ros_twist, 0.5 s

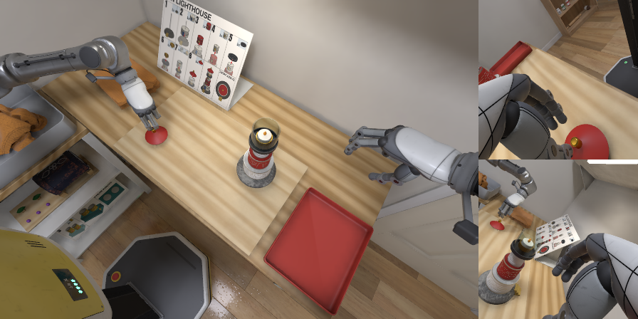R 644 -350 1130, 8 27 -96, 28 92 28, 56, tips 13 15 134, 26 86 135, 6 87 135, -11 43 71. L 503 263 902, 0 0 -100, 26 97 0, 28, tips 15 -28 134, 25 -73 135, 7 -73 135, -11 -43 71. Base. Camera 324 -247 1537, 36 24 -90, 60 -80 3

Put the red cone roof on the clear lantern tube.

right_twist: {linear: {x: 0.000, y: -0.001, z: 0.000}, angular: {x: 0.00, y: 0.00, z: 0.00}}
right_gripper: {position: 0.056}
right_thumb: {thumb_x: 0.000, thumb_y: 0.000, thumb_z: 0.000}
right_index: {index_x: 0.000, index_y: 0.000, index_z: 0.000}
right_middle: {middle_x: 0.000, middle_y: 0.000, middle_z: 0.000}
right_ring: {ring_x: 0.000, ring_y: 0.000, ring_z: 0.000}
left_twist: {linear: {x: 0.000, y: -0.003, z: -0.037}, angular: {x: 0.00, y: 0.01, z: 0.00}}
left_gripper: {position: 0.029}
left_thumb: {thumb_x: 0.000, thumb_y: 0.000, thumb_z: 0.000}
left_index: {index_x: 0.000, index_y: 0.000, index_z: 0.000}
left_middle: {middle_x: 0.000, middle_y: 0.000, middle_z: 0.000}
left_ring: {ring_x: 0.000, ring_y: 0.000, ring_z: 0.000}
cmd_vel: {linear: {x: 0.000, y: 0.000}, angular: {z: 0.000}}
